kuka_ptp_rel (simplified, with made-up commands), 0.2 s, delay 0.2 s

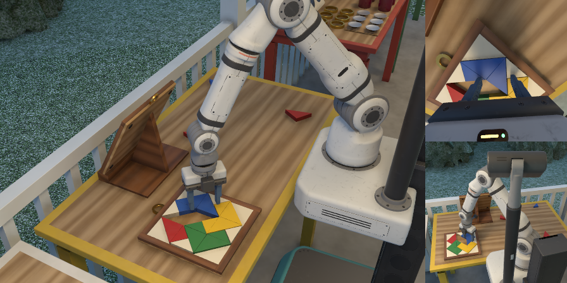R joints -41 34 122 0 24 90, 390 288 42, 0 0 -100, -75 -66 0, 64. Torso joints 505. Base. Camera -35 1140 960, 34 -73 -60, -91 -42 -1

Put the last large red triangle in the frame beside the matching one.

PTP_REL {A1 0.00, A2 -0.83, A3 -0.08, A4 0.01, A5 0.95, A6 -0.01}
